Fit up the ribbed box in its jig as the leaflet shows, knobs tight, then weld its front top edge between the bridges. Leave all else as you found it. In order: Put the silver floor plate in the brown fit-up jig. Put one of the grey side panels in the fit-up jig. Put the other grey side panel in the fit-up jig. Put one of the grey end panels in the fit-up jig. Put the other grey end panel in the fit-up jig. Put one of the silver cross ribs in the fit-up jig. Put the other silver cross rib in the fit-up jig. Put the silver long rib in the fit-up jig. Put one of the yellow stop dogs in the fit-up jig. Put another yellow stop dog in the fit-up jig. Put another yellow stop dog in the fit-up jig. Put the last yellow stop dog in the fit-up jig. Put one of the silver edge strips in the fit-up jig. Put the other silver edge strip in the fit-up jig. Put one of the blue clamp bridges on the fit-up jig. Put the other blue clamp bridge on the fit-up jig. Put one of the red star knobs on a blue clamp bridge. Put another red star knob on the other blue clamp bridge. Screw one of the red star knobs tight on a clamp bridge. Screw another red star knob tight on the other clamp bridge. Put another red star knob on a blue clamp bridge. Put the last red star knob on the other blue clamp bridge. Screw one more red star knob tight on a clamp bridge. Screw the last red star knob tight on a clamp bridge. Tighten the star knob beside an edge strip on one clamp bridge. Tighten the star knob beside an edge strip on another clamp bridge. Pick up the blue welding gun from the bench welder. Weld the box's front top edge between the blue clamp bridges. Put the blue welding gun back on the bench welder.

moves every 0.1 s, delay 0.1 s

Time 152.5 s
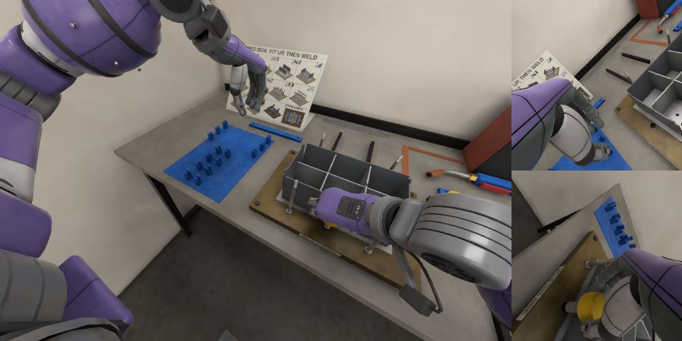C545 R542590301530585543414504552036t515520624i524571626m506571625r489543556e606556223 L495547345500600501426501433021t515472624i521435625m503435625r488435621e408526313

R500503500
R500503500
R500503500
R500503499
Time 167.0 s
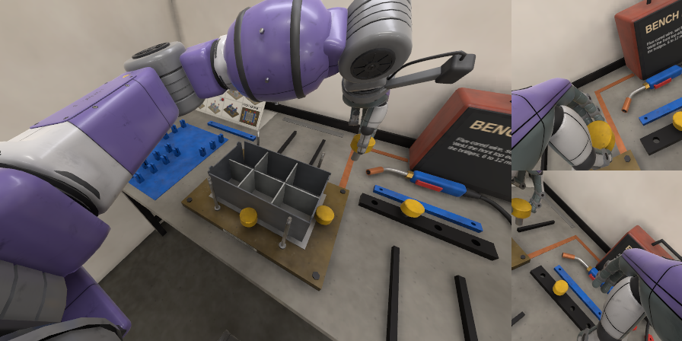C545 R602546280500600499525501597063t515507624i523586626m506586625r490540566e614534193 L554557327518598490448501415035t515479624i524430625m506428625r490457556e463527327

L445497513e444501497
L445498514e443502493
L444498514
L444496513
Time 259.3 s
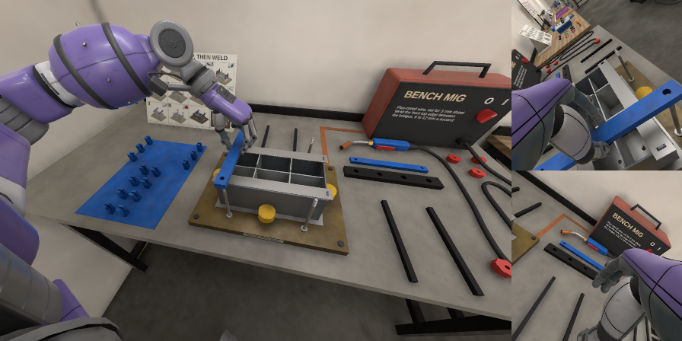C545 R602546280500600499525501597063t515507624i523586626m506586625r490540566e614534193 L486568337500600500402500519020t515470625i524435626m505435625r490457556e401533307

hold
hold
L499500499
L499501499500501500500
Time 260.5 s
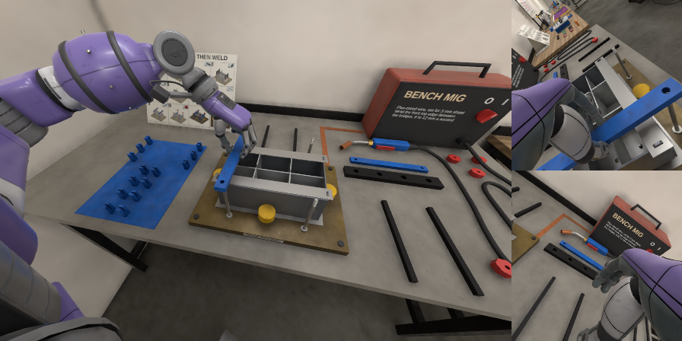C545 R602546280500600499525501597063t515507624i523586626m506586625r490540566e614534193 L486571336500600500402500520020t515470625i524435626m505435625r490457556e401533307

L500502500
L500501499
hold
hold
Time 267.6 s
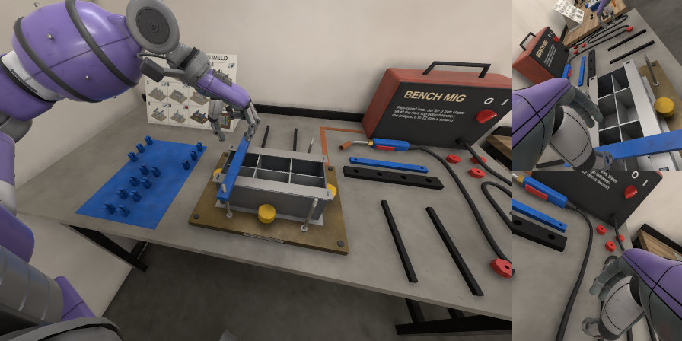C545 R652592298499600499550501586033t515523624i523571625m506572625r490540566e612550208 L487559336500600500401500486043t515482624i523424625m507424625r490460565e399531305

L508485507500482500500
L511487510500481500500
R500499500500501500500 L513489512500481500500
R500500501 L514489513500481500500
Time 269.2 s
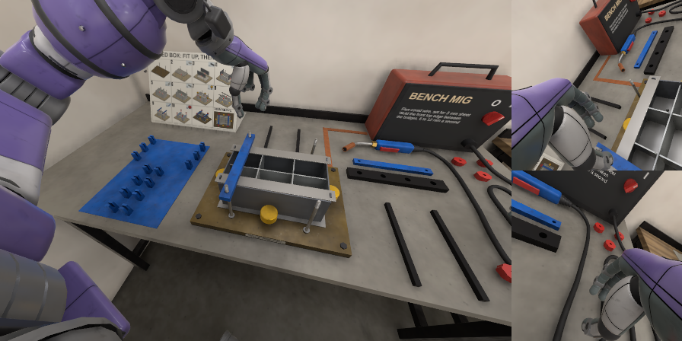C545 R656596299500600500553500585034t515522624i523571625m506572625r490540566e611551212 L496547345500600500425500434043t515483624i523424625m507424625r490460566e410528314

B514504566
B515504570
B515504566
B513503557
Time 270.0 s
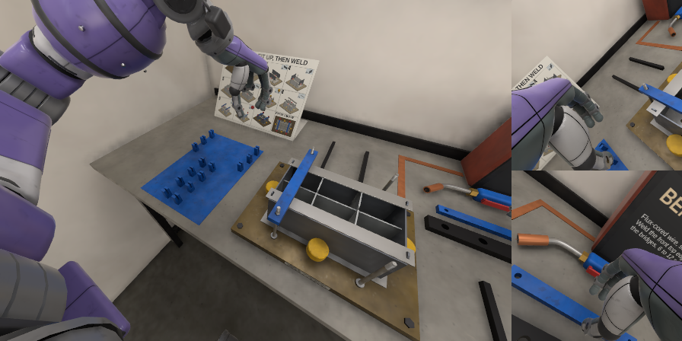C545 R656596299500600500553500585034t515522624i523571625m506572625r490540566e611551211 L496547345500600500425500434043t515483624i523424625m507424625r490460566e410528314

hold
hold
hold
hold
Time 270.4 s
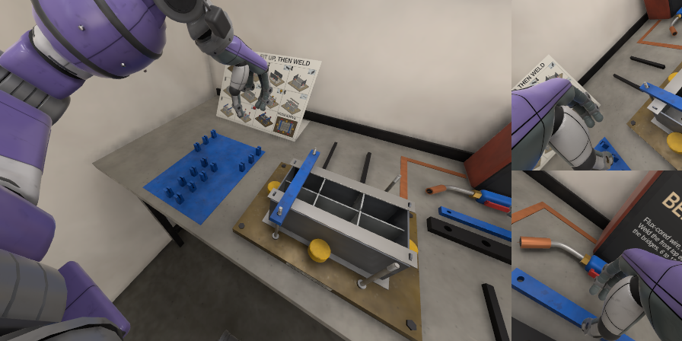C545 R656596299500600500553500585034t515522624i523571625m506572625r490540566e611551212 L496547345500600500425500434043t515483624i523424625m507424625r490460566e410528314

hold
R500506500
R500513500
R500520500
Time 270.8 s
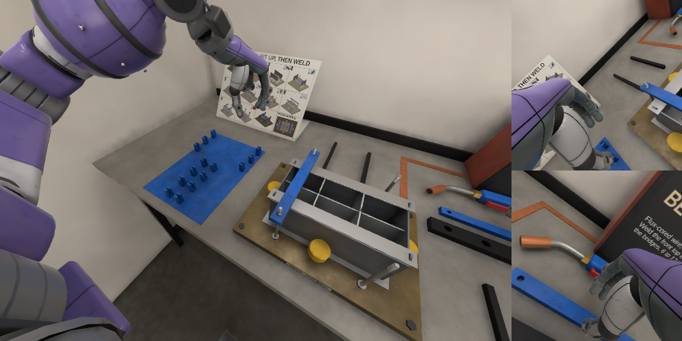C545 R656597299500600500553500585034t515522624i523571625m506572625r490540566e611551212 L496547345500600500425500434043t515483624i523424625m507424625r490460566e410528314

R500523500
R499519500
R499514500
R500509501
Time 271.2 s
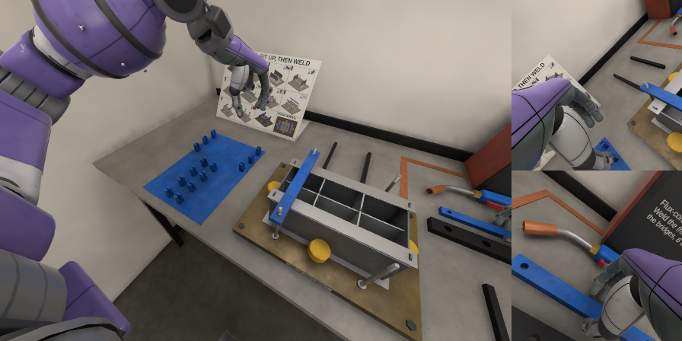C545 R656605299500600500553500585034t515522624i523571625m506572625r490540566e610554212 L496547345500600500425500434043t515483624i523424625m507424625r490460566e410528314

R500507501
hold
hold
R500503499t500505500i500495500m500495500
hold
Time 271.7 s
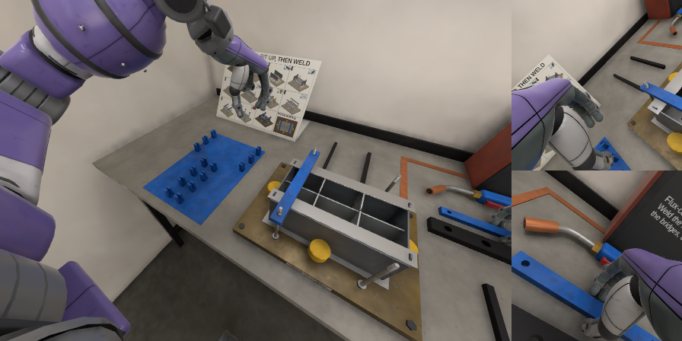C545 R656607300500600500553500585034t515522624i523571625m506572625r490540566e609555213 L496547345500600500425500434043t515483624i523424625m507424625r490460566e410528314

R500504499i500495500m500495500
Rt500505500i500495500m500495500
Rt500505500i500495500m500495500
Rt500505500i500499500m500495500
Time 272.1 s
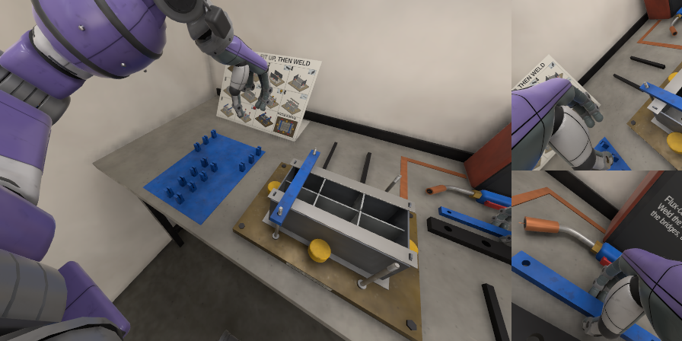C545 R656607300500600500553500585027t515524624i523566626m506566625r490540566e610555213 L496547345500600500425500434043t515483624i523424625m507424625r490460566e410528314

R500505500t500506500m500501500
Rt500507500
Rt501508500i500501500
Rt501509499
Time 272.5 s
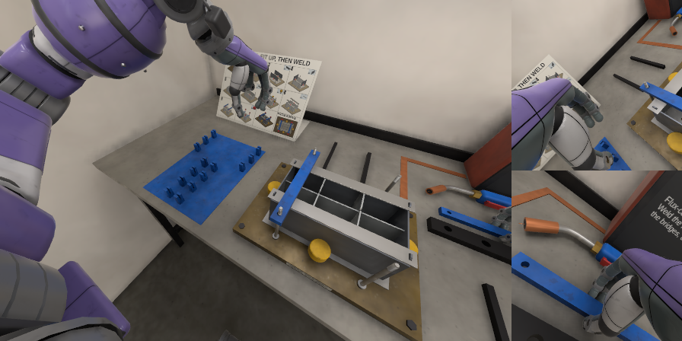C545 R656607300500600500553500585024t514526625i524565626m506566626r490540566e610555213 L496547345500600500425500434043t515483624i523424625m507424625r490460566e410528314

R501505499t501509498i500496499m500496499
Rt502517495i499492498m500493497r500500498
R501504500t503524492i499489497m500489496r500500497
Rt503525492i498489497
Rt502524492r500500497
R501504500r500500497
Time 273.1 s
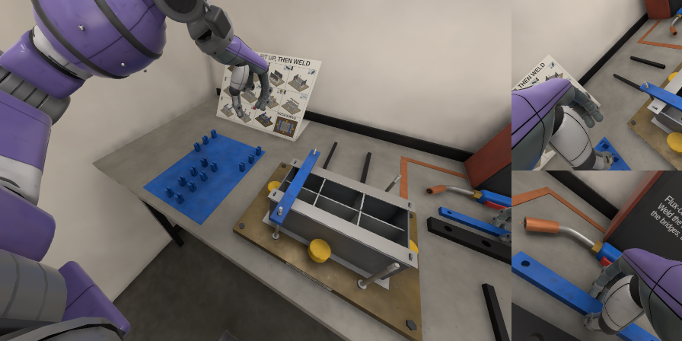C545 R656607300500600500553500585020t515529625i524564625m506564625r490540563e610555213 L496547345500600500425500434043t515483624i523424625m507424625r490460566e410528314

R501505500
Rr500500497
hold
Rr500501497
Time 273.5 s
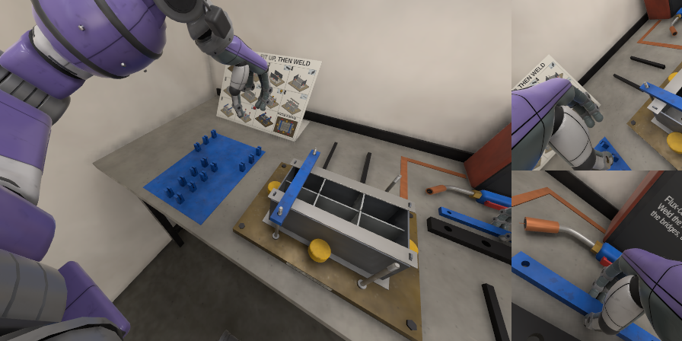C545 R656607300500600500553500585019t515529625i523563625m507564625r490540560e610555213 L496547345500600500425500434043t515483624i523424625m507424625r490460566e410528314

R501504500
hold
Rr500501499
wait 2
R501501500r500501499
R501500500
R501497500
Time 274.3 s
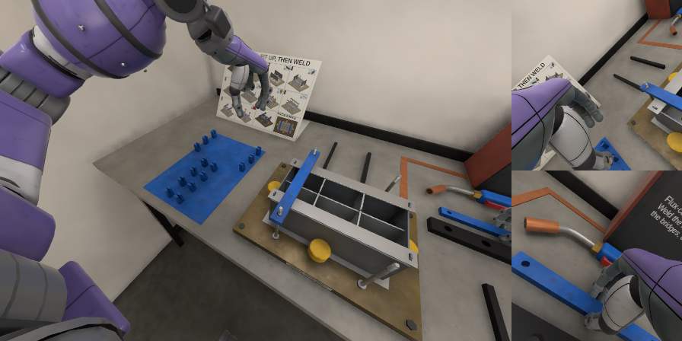C545 R656607300500600500553500585019t515529625i523564625m507564625r490542556e610555213 L496547345500600500425500434043t515483624i523424625m507424625r490460566e410528314

R500491500500498500500
R500473500500492500500
R497455500501486500500
R487449499501482500500
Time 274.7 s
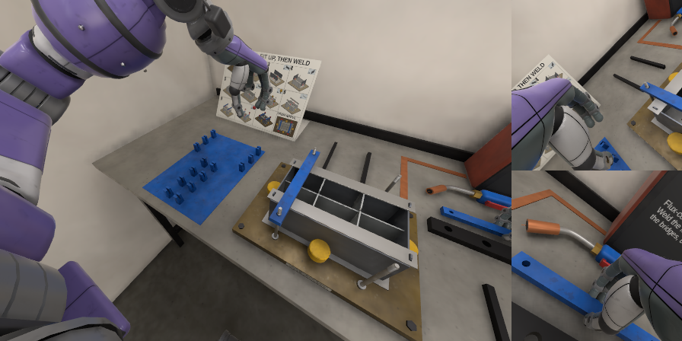C545 R655603299500600499549501587019t515529625i523564626m507564625r490543556e610554212 L496547345500600500425500434043t515483624i523424625m507424625r490460566e410527314

R474456498500481500500
R462464498500480500500
R453471497500480500500
R448475496500480500500
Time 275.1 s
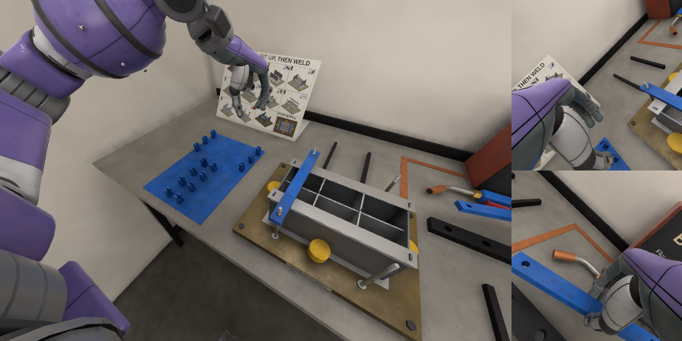C545 R646586299500600500524500597019t514529625i523564626m507564625r490543556e612549208 L496547345500600500425500434043t515483624i523424625m507424625r490460566e410528314

R447475496500480501500i499489496m499489495e503491490
R446475496500479501500
R448474496500479501500
R447475496499479501500
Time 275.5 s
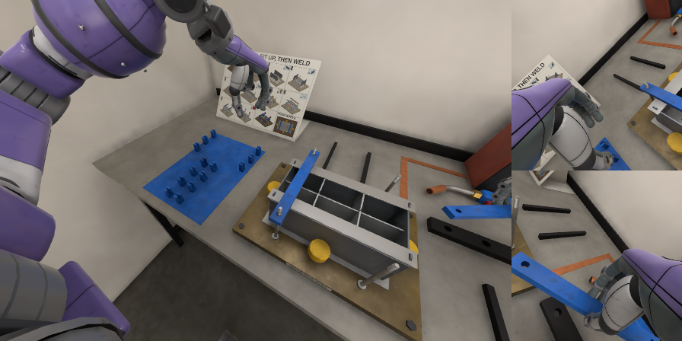C545 R625576297501600500496500600019t514529625i523564625m506564625r490543556e613546203 L496547345500600500425500434043t515483624i523424625m507424625r490460566e410528314

R446474497499479501500
R446475497500480500500
R448475496500480501500
R447474496500480501500
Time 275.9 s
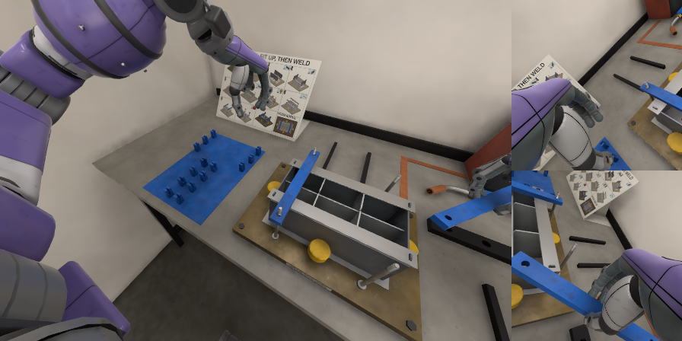C545 R603567296501600500467500594019t514529625i524564625m506564625r490543556e613544205 L496547345500600500425500434043t515483624i523424625m507424625r490460566e410528314

R448475497499480501500
R447475497499480500500e498492522
R447476497500479500500
R454485496500479501500
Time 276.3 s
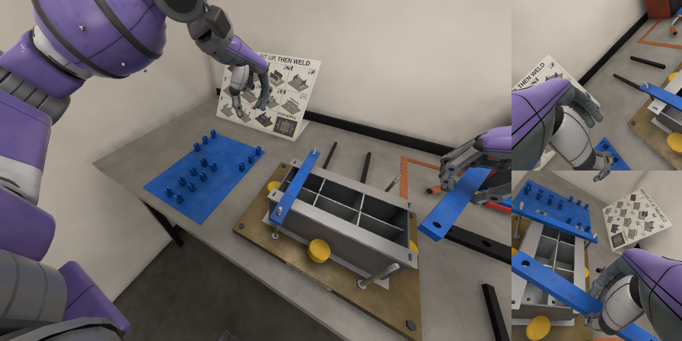C545 R582557294501600500442501581019t514529625i524564625m506564625r490543556e612542213 L496547345500600500425500434043t515483624i523424625m507424625r490460566e410528314

R463498497500480501500
R478520498500480501500
R489537500500481500500
R497536500499488500500
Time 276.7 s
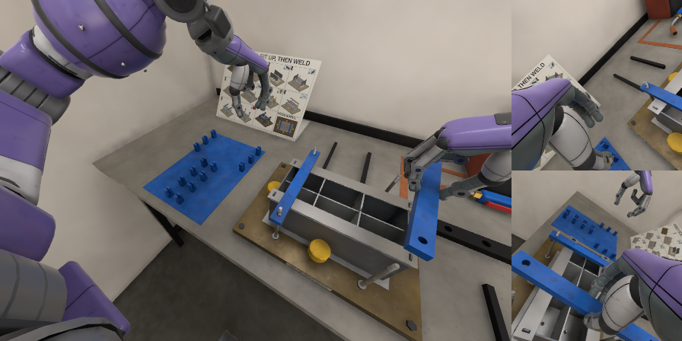C545 R567556293501600500421500561019t514529625i524564625m506564625r490543556e610543221 L496547345500600500425500434043t515483624i523424625m507424625r490460566e410528314

R500521500
R500509499500499500500
hold
R500498500
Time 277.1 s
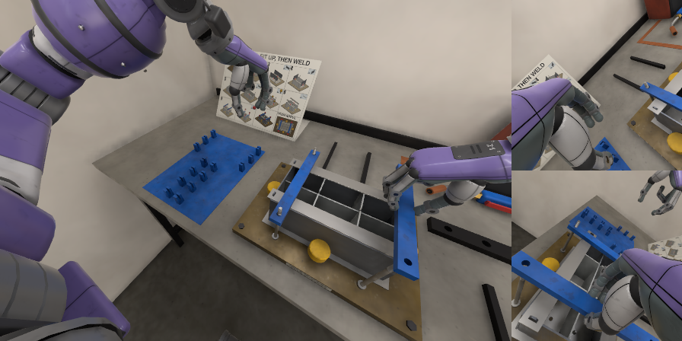C545 R566568293501600499414501552019t514529625i524564625m506564625r490543556e609549220 L496547345500600500425500434043t515483624i523424625m507424625r490460566e410528314

hold
hold
R500499501500501500500
R500501502500502500500
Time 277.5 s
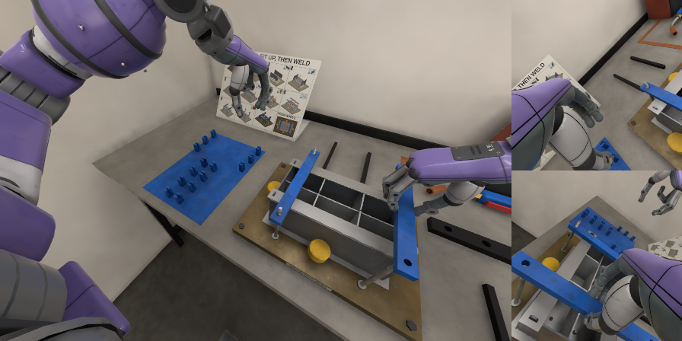C545 R566568293501600500414501552019t514529625i524564625m506564625r490543556e609549220 L496547345500600500425500434043t515483624i523424625m507424625r490460566e410528314

hold
R499499500
hold
hold
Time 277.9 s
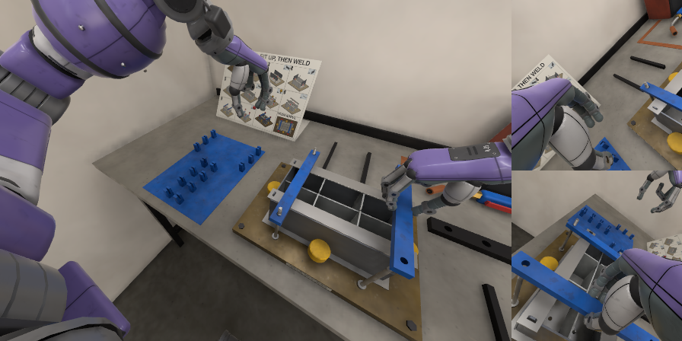C545 R566568293501600499415501553019t514529625i524564625m506564625r490543556e609549220 L496547345500600500425500434043t515483624i523424625m507424625r490460566e410528314

hold
R500499500
R500500499
R500502499
R500503499
R500503499
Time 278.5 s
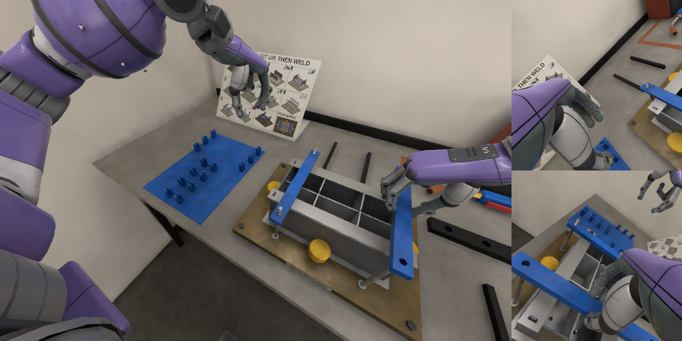C545 R566569293501600500415501553019t514529625i524564625m506564625r490543556e609550220 L496547345500600500425500434043t515483624i523424625m507424625r490460566e410528314

R500504500
R500504500
R500504500
R499503500
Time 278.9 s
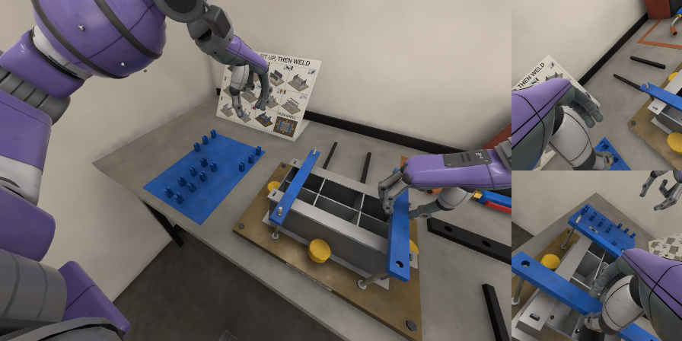C545 R566571293501600499415501553019t514529625i524564625m506564625r490543556e609551219 L496547345500600500425500434043t515483624i523424625m507424625r490460566e410528314

R499502500
hold
hold
hold
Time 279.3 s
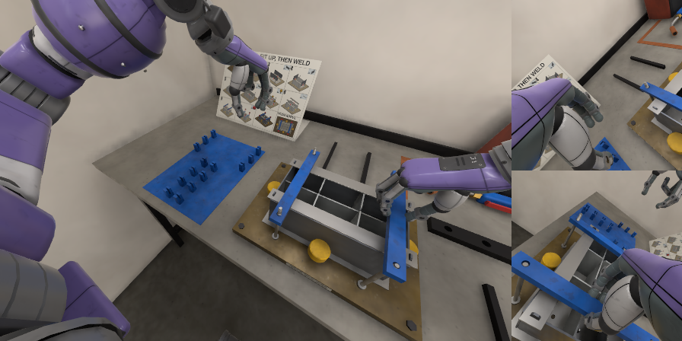C545 R566573293501600500415501553019t514529625i524564625m506564625r490543556e609552219 L496547345500600500425500434043t515483624i523424625m507424625r490460566e410528314

hold
R500499500
R500500500
R500502500
R500503500
R500503499
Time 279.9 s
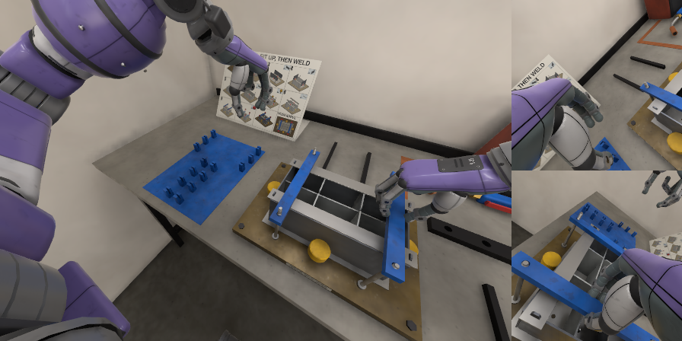C545 R566574293500600500415501553019t514529625i524564625m506564625r490543556e609552219 L496547345500600500425500434043t515483624i523424625m507424625r490460566e410528314

R500503499
R500503500
R500503500
R500503500e501499498
